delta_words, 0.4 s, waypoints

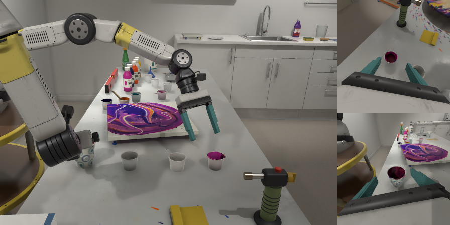R -272 403 776, -17 43 89, 96 -15 25, 110. L 130 411 869, 33 81 -49, -90 12 -42, 83. Camera 522, 1 36 93, 100 -2 0

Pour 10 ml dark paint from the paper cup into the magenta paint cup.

R down 13 away 13 tipaway 7 cw 10 tipleft 7 L right 13 down 19 near 9 tipnear 5 ccw 16 tipleft 2 close 3
